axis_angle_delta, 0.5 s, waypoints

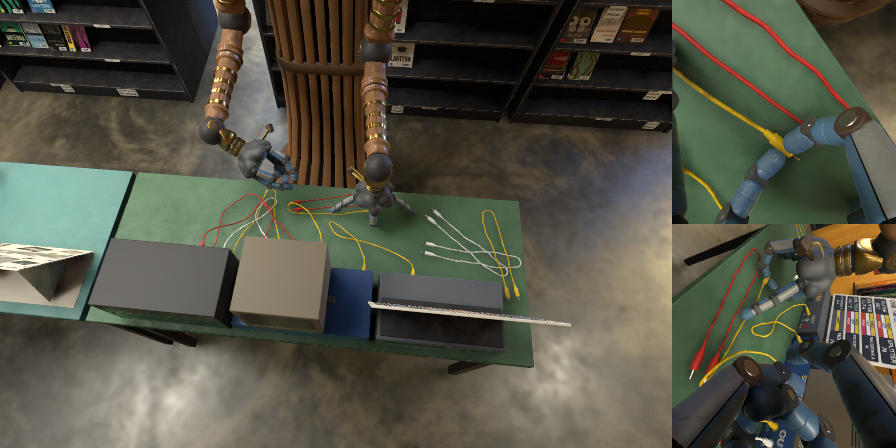R 467 -50 952, 31 86 -40, 87 -9 49, 0, tips 0 15 156, 17 0 179, 0 -24 111, -17 0 179. L 482 218 803, 0 0 -100, -100 -7 0, 5, tips 0 13 161, 134 0 167, 0 -12 161, -135 0 166. Base. Camera 1105 189 2061, -41 -7 -91, -10 99 -3

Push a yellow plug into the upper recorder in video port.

right position: 0.0 0.0 0.0; thumb: 0.0 0.4 -0.7; index: 0.0 0.0 0.0; middle: 0.0 -0.2 0.2; ring: -0.1 0.1 0.0
left position: -0.2 -0.1 1.9; rotation: 0.03 1.00 -0.09 0.1; gripper: 0.0; thumb: 0.0 -0.6 -0.4; index: -1.4 0.0 0.9; middle: 0.0 0.9 -0.6; ring: 0.7 0.0 0.4
base: 0.0 0.0 0.0
